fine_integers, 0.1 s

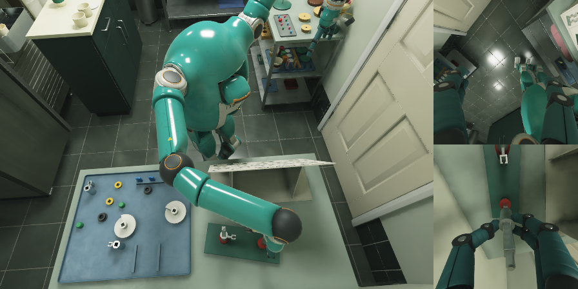R 574 -372 184, 0 4 -100, -56 83 3, 15, tips 0 -17 145, 12 17 146, -12 14 146. L 300 321 360, 0 0 -100, 0 -100 0, 126, tips 0 75 145, 12 -74 147, -12 -74 147. Base. Camera 540 -544 939, -36 37 -86, 75 66 -3
57390,-37163,18405,-9187,29935,554,1521,0,-1679,14452,1152,1664,14600,-1151,1441,14600,30016,32061,36008,31406,-41,47,12610,0,7510,14546,1151,-7406,14654,-1152,-7406,14654,0,0,0

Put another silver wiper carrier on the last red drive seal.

57391,-37163,18005,-9184,29923,551,66,0,343,13517,1152,11,13956,-1151,-228,13829,30001,32071,36011,31405,-41,49,12610,0,7513,14545,1152,-7408,14653,-1151,-7408,14653,2,3,-1
